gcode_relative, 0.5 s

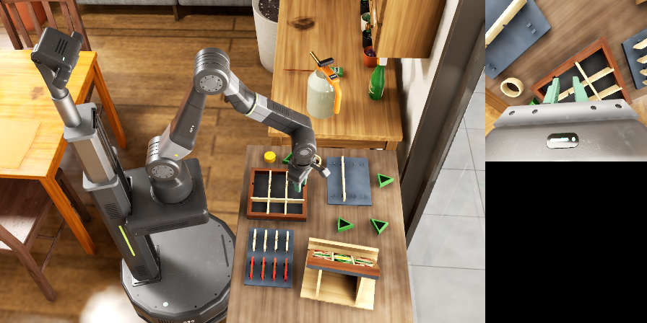R 500 -147 890, -1 0 -100, -71 -70 1, 26. Base. Camera 206 -1106 2343, 7 60 -79, 98 -18 -6

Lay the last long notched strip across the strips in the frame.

G91 G1 X54.3 Y10.2 Z-0.6 A0.0 B0.1 C-19.2 S26.3
